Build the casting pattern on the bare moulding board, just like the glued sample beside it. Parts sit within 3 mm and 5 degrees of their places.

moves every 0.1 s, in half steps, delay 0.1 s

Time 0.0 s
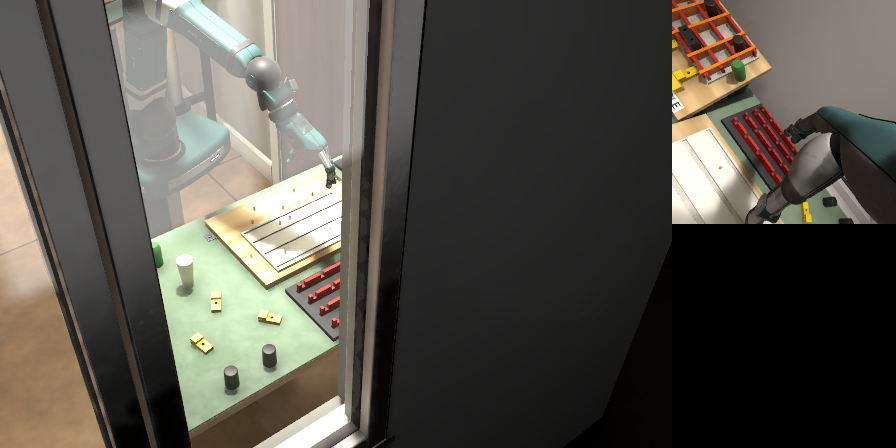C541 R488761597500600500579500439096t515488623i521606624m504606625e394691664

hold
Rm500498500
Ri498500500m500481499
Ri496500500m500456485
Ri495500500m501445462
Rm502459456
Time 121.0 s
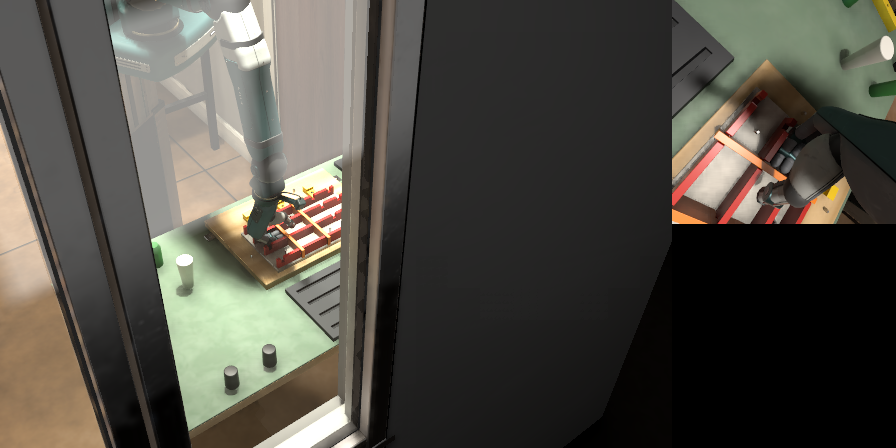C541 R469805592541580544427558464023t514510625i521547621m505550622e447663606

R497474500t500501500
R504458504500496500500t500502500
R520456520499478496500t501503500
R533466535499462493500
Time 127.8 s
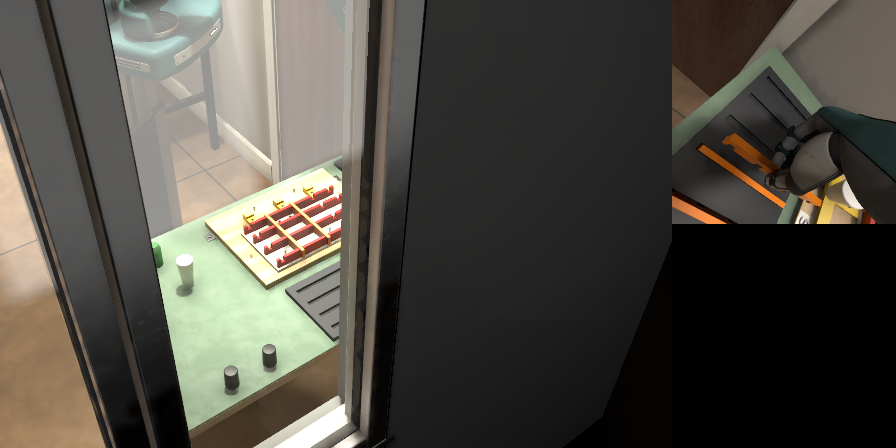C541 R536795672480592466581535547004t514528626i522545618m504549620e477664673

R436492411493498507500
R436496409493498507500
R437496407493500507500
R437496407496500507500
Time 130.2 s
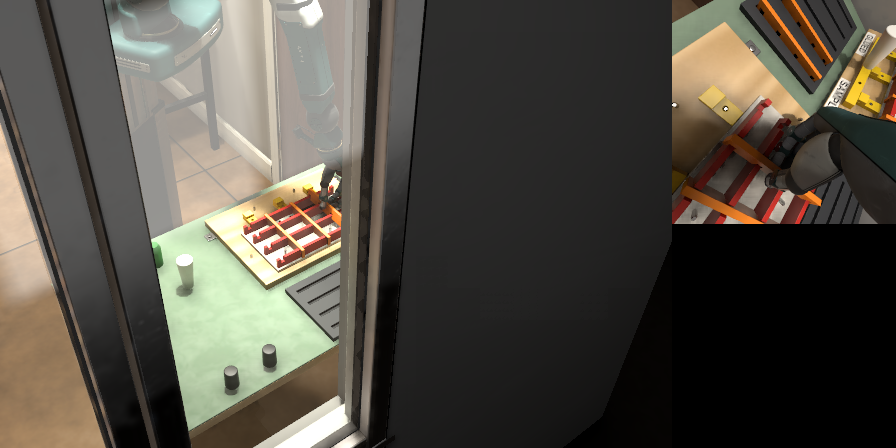C541 R498803617469585457578548539004t513528626i522545618m504549620e469659636

R503504503500498500500
R504502504
R503502503
R501504501
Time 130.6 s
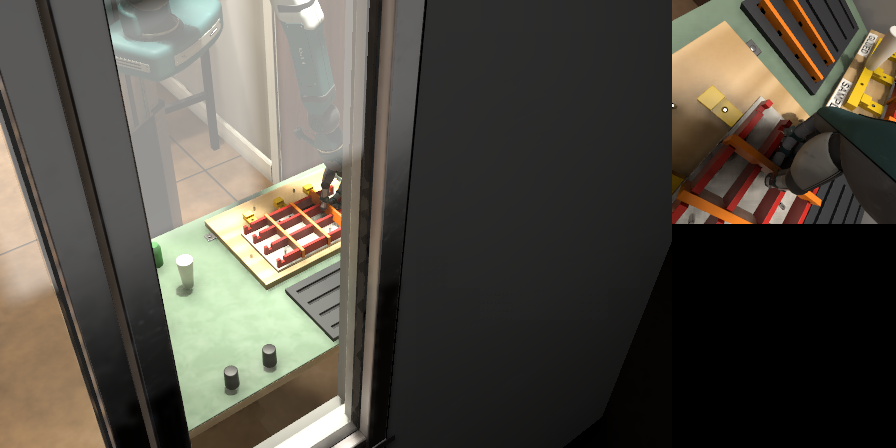C541 R499803618470585457578548540004t513528626i522545618m504549620e469660636

R500504500
R500506500
R500506500
R500506500
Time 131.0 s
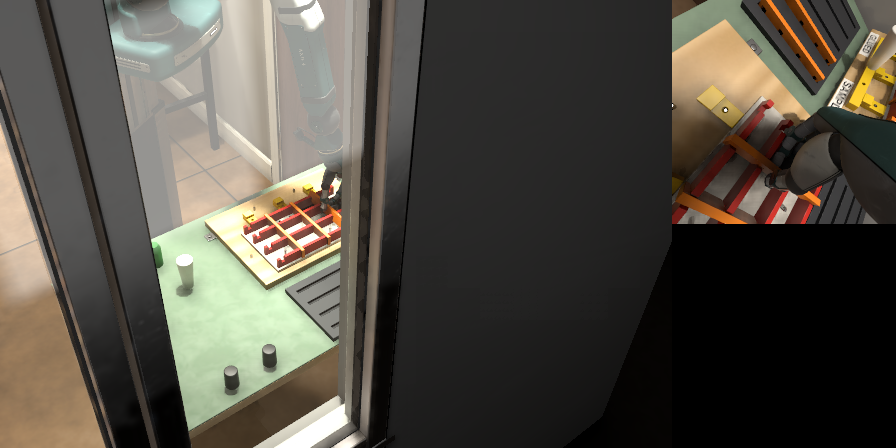C541 R499804618470585457578548540004t513528626i522545617m504548619e470661636

Rt501506499
R500504500
hold
hold
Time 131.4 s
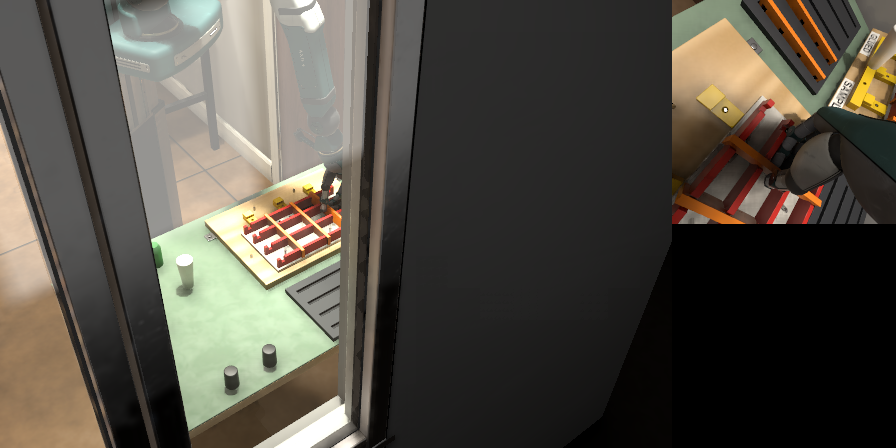C541 R499805618470585457578548540004t514527626i521544617m504548619e470661636

hold
Rt503498500i500501501m500502502
Rt505496500m500503502
Rt506497500i500502501m500503502
Rt506496500i501502502m500501501
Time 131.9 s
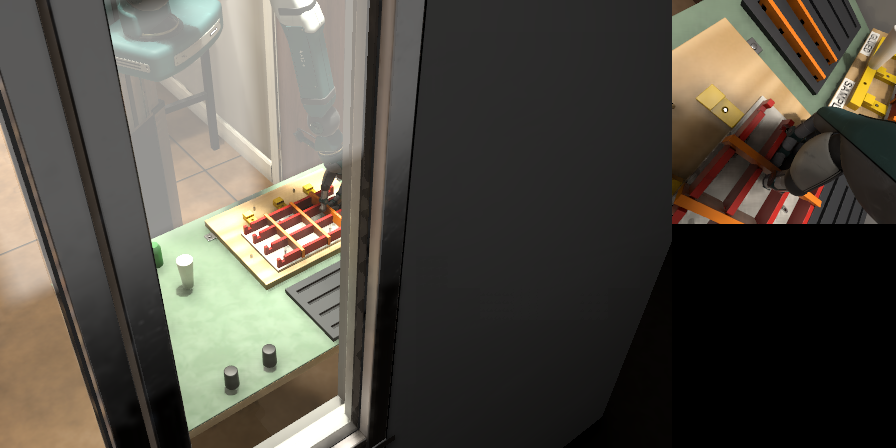C541 R499805618470585457578548540008t517524626i521545618m504550621e470662636

Rt500496500i501502501
Rt497495500i501501501m500499500
Rt495496499
Rt497495499i500499500
